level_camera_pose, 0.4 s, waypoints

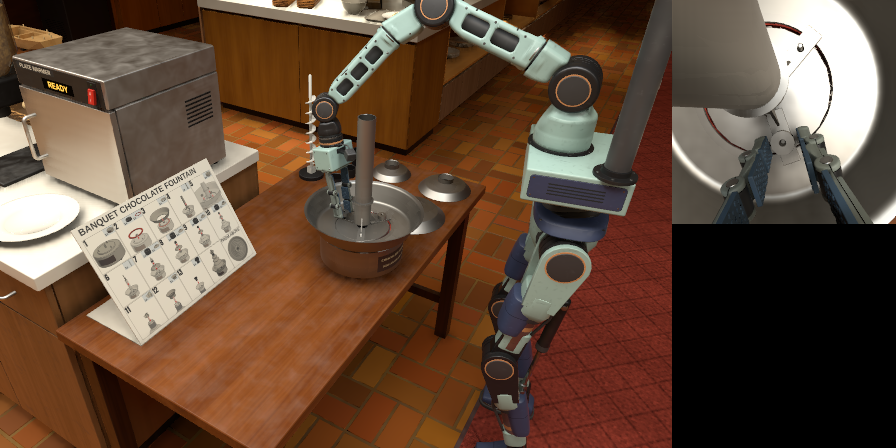R 28 782 1289, 17 97 -15, -65 0 -76, 31. Base. Camera 923, 1 54 84, 100 -1 0
R507695572517597485435500424031 B500500500

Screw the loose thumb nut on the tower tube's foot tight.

R507696572522597493473499404031
